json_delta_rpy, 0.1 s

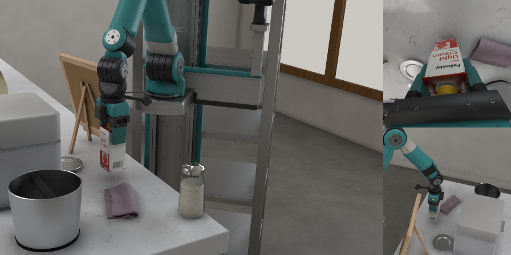R 582 -152 1048, 0 0 -100, 64 77 0, 55. Camera 1817 310 1524, -93 -18 -32, -21 98 5

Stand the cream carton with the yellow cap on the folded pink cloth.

{"arm": {"position": {"x": 14.6, "y": 8.5, "z": 0.5}, "rotation": {"roll": 0.0, "pitch": 0.0, "yaw": -3.7}, "grip": 0.52}}
